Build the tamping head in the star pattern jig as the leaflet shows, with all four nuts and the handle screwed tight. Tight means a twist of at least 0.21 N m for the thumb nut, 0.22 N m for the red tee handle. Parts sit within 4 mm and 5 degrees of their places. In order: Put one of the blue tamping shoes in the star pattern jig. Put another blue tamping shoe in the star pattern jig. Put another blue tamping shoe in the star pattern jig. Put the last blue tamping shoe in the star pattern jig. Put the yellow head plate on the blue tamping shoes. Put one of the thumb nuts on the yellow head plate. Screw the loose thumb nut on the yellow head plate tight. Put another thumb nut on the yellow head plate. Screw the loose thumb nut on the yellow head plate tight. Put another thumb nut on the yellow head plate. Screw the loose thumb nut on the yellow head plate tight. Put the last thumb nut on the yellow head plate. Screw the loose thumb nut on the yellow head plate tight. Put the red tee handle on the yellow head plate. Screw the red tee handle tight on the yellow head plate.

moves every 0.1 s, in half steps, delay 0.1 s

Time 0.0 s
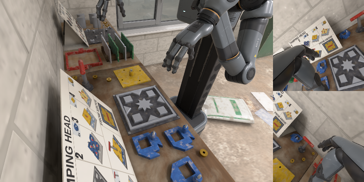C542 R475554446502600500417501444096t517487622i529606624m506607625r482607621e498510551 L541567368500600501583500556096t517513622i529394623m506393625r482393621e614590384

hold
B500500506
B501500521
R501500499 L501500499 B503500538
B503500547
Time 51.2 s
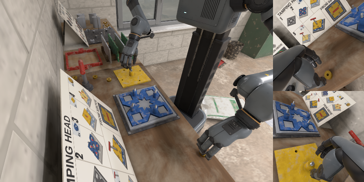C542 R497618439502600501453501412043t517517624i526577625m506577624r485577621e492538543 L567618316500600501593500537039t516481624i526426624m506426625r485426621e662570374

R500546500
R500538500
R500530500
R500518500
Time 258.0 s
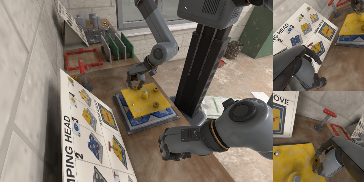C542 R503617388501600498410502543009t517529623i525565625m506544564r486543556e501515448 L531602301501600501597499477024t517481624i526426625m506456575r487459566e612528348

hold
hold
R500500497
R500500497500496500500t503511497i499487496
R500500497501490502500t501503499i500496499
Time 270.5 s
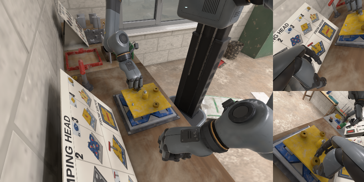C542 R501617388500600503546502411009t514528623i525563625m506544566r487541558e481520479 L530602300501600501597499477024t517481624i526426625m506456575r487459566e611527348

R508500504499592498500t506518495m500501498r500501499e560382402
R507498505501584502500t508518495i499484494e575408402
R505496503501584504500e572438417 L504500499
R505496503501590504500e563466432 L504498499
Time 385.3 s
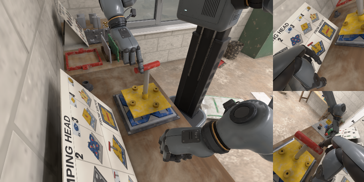C542 R495579379500600502555501416072t517487622i529608623m506544575r487540566e482504482 L531602300501600501597499477024t517481624i526426625m506456575r487459566e613529348

R505500565500484500500i500497501
R532500554500482500500
R554500536501482502500i500497501
R566500509503482500500e502492493
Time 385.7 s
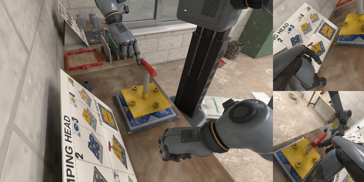C542 R494579392500600501565501424071t517487622i529606624m506544575r487540566e480504493 L530602300501600501597499477024t517481624i526426625m506456575r487459566e613529348

R568500482502482499500e504498466
R558502454502482499500e508504443
R540502435500482500500
R513500423500482500500i500503499
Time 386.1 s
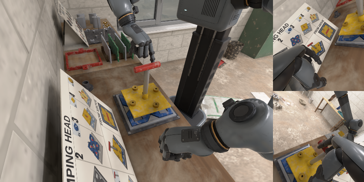C542 R507579392500600502573501432069t517487622i529603624m506544575r487540566e481503486 L531602300501600501597499477024t517481624i526426625m506456575r487459566e613529348

R488500420500482500500
R461498429500484500500i500503499
R442500446498484501500i500502499e526532433
R429500472497484500500e522524454
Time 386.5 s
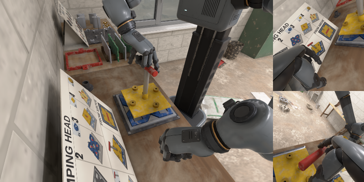C542 R506579373500600502583502445071t517487622i529606624m506544575r487540566e486512469 L531602300501600501597499477024t517481624i526426625m506456575r487459566e613529348

R425502498498484501500
R434502526500484500500i500498500
R449500548500484500500i500496501
R474500564i500494502
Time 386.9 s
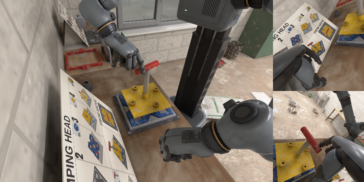C542 R492579371500600502590501456072t517487622i529608622m506544575r487540566e489516462 L531602300501600501597499477024t517481624i526426625m506456575r487459566e613529348

R500500571501496502500i499493502e468482569
R529500566i499492502e473478570
R554498549500500500500i499493502e480482559
R570498524i500495501e491482530
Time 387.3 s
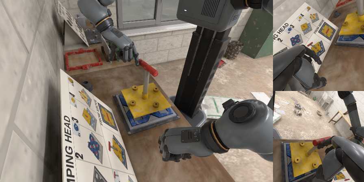C542 R490579385499600501592502460068t517487622i528599625m506544575r487540566e483514476 L530602300501600501597499477024t517481624i526426625m506456575r487459566e613529348

R574498497i500497501e501484502
R566500468
R552500446i500501500
R526500433
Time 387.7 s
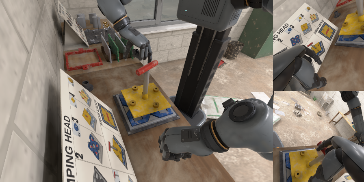C542 R505579386499600502592502460064t517487622i528592626m506544575r487540566e482511477 L531602300501600501597499477024t517481624i526426625m506456575r487459566e612529348

R500500429i500502500
R472500433e533516433
R452500446i500501500e534514443
R450500468i500499500
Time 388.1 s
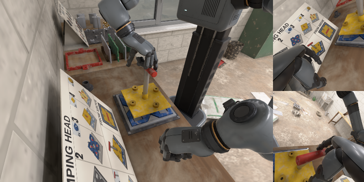C542 R508579373499600502592501461065t517487622i528594626m506544575r487540566e489515463 L531602300501600501597499477024t517481624i526426625m506456575r487459566e613529348

R464502490i500499500
R509500508i500500499
R549500523i500501500
R559502532i501506499e477482539
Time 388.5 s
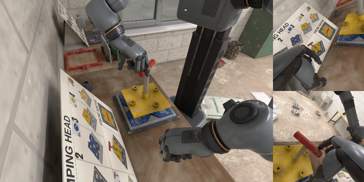C542 R501580368499600502592501460066t517487622i528595626m506544575r487540566e492516459 L531602300501600501597499477024t517481624i526426625m506456575r487459566e613529348

R550500534i501509498e480482533
R531500524e487490523
R516500510i501505499e495496509
Re500496503
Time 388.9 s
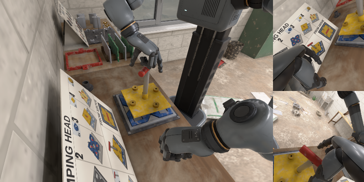C542 R511580374499600501592502460070t517487622i529603624m506544575r487540566e487513466 L531602300501600501597499477024t517481624i526426625m506456575r487459566e613529348

R501500502
hold
hold
hold
hold
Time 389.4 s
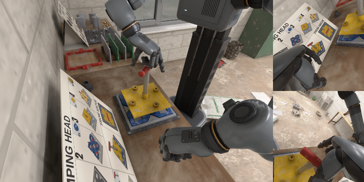C542 R512580374499600501592502460071t517487622i529606624m506544575r487540566e487513466 L531602300501600501597499477024t517481624i526426625m506456575r487459566e613529348

hold
hold
R500500500
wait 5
Rt500503501i500499500
Rt500511502i500495502
Ri499493501
Ri499492501
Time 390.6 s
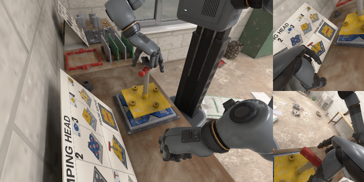C542 R512580374499600502592501460067t517490623i529604624m506544575r487540566e487513466 L531602300501600501597499477024t517481624i526426625m506456575r487459566e613529348

Rt500505500
Ri500496500
Rt500504500i500496500
Rt500505500i500496500
Ri500496500
Rt500504500i500496500
Rt499504500i499496500
Rt499504500i499496500
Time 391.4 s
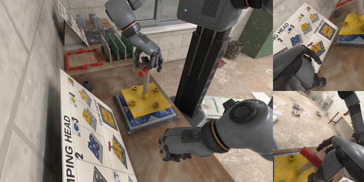C542 R512580374499600502592501460046t517504624i528591625m506544575r487540566e487513466 L531602300501600501597499477024t517481624i526426625m506456575r487459566e613529348

Rt500504500i500495500
Rt500503500i500496500
Ri499496500
Rt500502500i500495500
Rt500502500
Rt500502500i500495500
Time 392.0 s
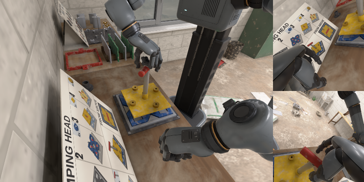C542 R512580374499600502592501460037t517510624i527583625m506544575r487540566e487513466 L531602300501600501597499477024t517481624i526426625m506456575r487459566e613529348

Rt500502500i500495500
Rt500503500i500495500
Rt500503500i500495500
Rt500504500i500495500
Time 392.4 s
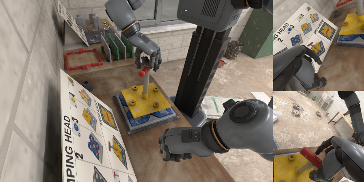C542 R512580374499600502592501460030t517513624i526576625m506544575r487540566e487513466 L531602300501600501597499477024t517481624i526426625m506456575r487459566e613529348

Rt500504500i500495500
Rt500504500i500495500
Rt500504500i500494500
Rt500505500i500494500
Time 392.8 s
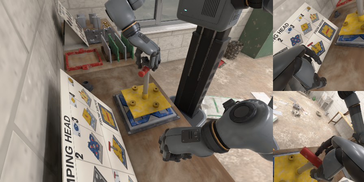C542 R512580374499600502592501460023t517517624i526570625m506544575r487540566e487513466 L531602300501600501597499477024t517481624i526426625m506456575r487459566e613529348

Rt500505500i500494500
Rt500505500i500494500
Rt500505500i500494500
Rt500505500i500499500
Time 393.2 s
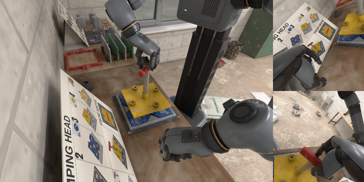C542 R512580374499600502592501460015t517522624i525564626m506544575r487540566e487513466 L531602300501600501597499477024t517481624i526426625m506456575r487459566e613529348

Rt500505500i500500499
Rt500501500i500498499
Rt501510497i499485495m500500499r500500499
Rt502519494i498475491m500500497r500500497
Rt502526491i497470487
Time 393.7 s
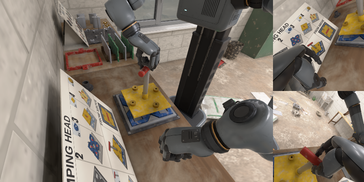C542 R512580374499600502592501460011t517526624i525564625m506544575r487540566e487513466 L531602300501600501597499477024t517481624i526426625m506456575r487459566e613529348

R498498501500508500500m500500497r500500497
R497498502500524500500t504526491m500500497r500500497
R496498501500534500500m500500497
R496498501500536500500m500500497r500500497
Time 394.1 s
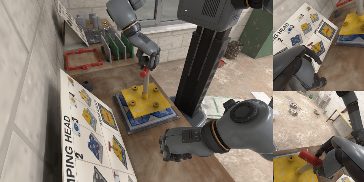C542 R513580375500600502588501453007t513528623i525560625m506544571r487540562e486512468 L531602300501600501597500477024t517481624i526426625m506456575r487459566e613529348

R496498501498538501500
R494498499498538501500t510524492m500500497r500501497e497462522
R496498501498536501500
R496498501498538501500
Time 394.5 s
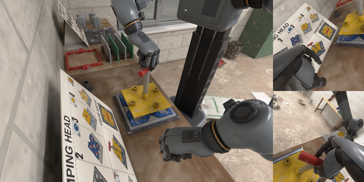C542 R513580375500600502572501430007t512529623i525560625m506544568r487541559e485506473 L531602300501600501597500477024t517481624i526426625m506456575r487459566e613529348

R496498501500538500500m500500497r500501498
R497498502500536500500e517444502
R497498502500536500500
R497498502500538500500
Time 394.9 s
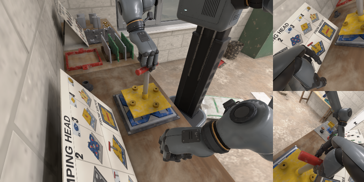C542 R513580375501600502550501413007t513528623i525560625m506544564r487542557e487496475 L531602300501600501597499477024t517481624i526426625m506456575r487459566e613529348

R497498502498536501500t511525491m500501500r500501500
R496496501500534503500e553426473
R495496504501534502500e542446482
R497498505500534500500
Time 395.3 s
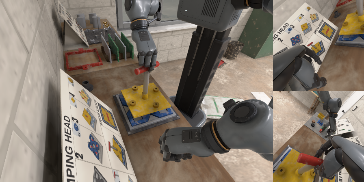C542 R513580375501600502526501403006t511529622i525559625m506544564r486543556e495482471 L531602300501600501597499477024t517481624i526426625m506456575r487459566e613529348

R497498505500534500500t514525491
R497496505499528498500
R495496504500518500500
R495496504500516500500
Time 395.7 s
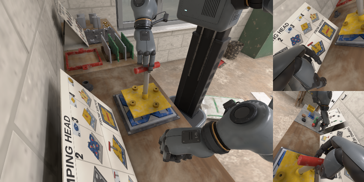C542 R513580375501600502506502400006t510530622i525559625m506545564r486543556e493483473 L531602300501600501597499477024t517481624i526426625m506456575r487459566e613529348

R497496502498516501500t517524492i498474487
R497496505498514501500
R497496505500514500500
R495496504501516502500
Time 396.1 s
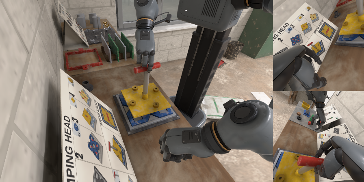C542 R514580375501600501496501400006t510529622i525559625m506545564r486543556e491486474 L531602300501600501597500477024t517481624i526426625m506456575r487459566e613529348

R497496505501516502500t518525491
R497496505500516500500
R497496505500516500500
R497496505500516500500
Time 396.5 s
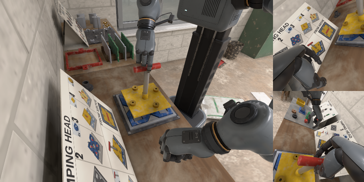C542 R514580375501600501487501401006t511529622i525559625m506545564r486543556e491487474 L531602300501600501597500477024t517481624i526426625m506456575r487459566e613529348

R500498503500498500500
Rt519525491i498473487
R500498503500500500500
hold
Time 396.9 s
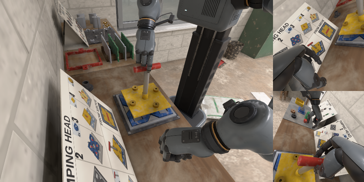C542 R513580375502600501485501401006t512529622i525559625m506545564r486543556e490488474 L531602300501600501597499477024t517481624i526426625m506456575r487459566e613529348

hold
Rt515522493i498476489
Rt507509498i499490496
Rt500499500i500501500
Rt500499500i500501500
Rt500498500i500501500
Rt500498500i500501500
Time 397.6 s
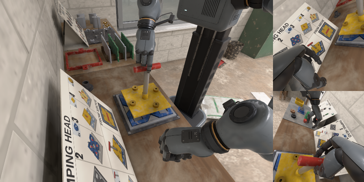C542 R514580375502600501485501401009t512527623i525562625m506545564r486543556e490488474 L531602300501600501597499477024t517481624i526426625m506456575r487459566e613529348

Rt501496500i500504500m500500501
Rt503491500i501511499m500499505r500499504
Rt504487501i502518499m500500506r500497506
Rt504484501i502518500m500500506r500498507
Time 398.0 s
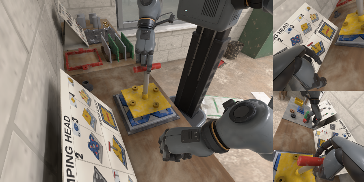C542 R513580375502600501484501401019t513521623i526569625m506544566r487542558e490488474 L531602300501600501597499477024t517481624i526426625m506456575r487459566e613529348

Ri501513500m500500506r500499506
Rm500499505r500500504
Rr500500503
Rm500500502
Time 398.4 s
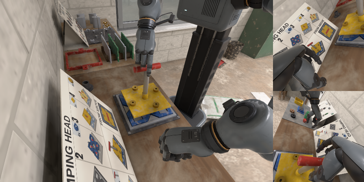C542 R513580375502600501484501401040t516508624i527585625m506544574r487540566e490488474 L531602300501600501597499477024t517481624i526426625m506456575r487459566e613529348

R501498502
R501480502
R498456501
R488446517
R475448540e508456552
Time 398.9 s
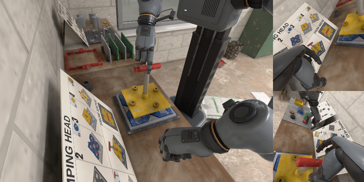C542 R513575375502600501484501401041t516507624i527585625m506544575r487540567e492484476 L531602300501600501597499477024t517481624i526426625m506456575r487459566e613529348

R460468562e499468570
R448492577e489490580
R443506583e487500584
R445508582e487510587
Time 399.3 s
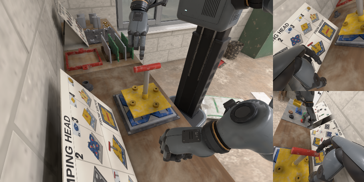C542 R505568388502600500484501401041t516507624i527585625m506544575r487540567e491479491 L531602300501600501597500477024t517481624i526426625m506456575r487459566e613529348

R448506582501500502500e489522593
R446508583e495528593
R450506578e501528588
R455506572e506528579
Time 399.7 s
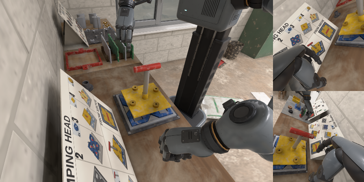C542 R494570404501600500484500401041t516507624i527585625m506544575r487540567e488483511 L531602300501600501597499477024t517481624i526426625m506456575r487459566e613529348

R462504558e508528565
R472504542503500500500e508520545
R482502522
hold
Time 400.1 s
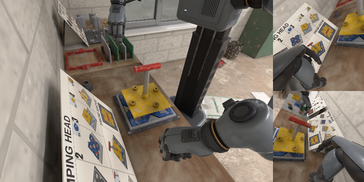C542 R484571419501600501484501401041t516507624i527585625m506544575r487540567e490489526 L531602300501600501597499477024t517481624i526426625m506456575r487459566e613529348

hold
R502500499
hold
hold
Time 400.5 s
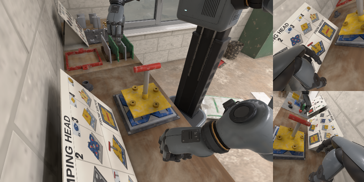C542 R483571420501600501484501401041t516507624i527585625m506544575r487540567e490489527 L531602300501600501597499477024t517481624i526426625m506456575r487459566e613529348

hold
hold
hold
hold
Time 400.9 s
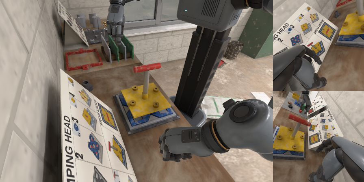C542 R483571420501600501484501401041t516507624i527585625m506544575r487540567e490489527 L531602300501600501597499477024t517481624i526426625m506456575r487459566e613529348

hold
hold
hold
hold
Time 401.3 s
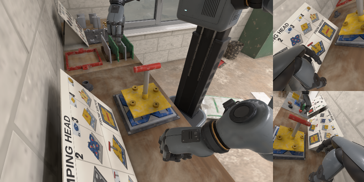C542 R483571420501600501484501401041t516507624i527585625m506544575r487540567e490489527 L531602300501600501597499477024t517481624i526426625m506456575r487459566e613529348

done
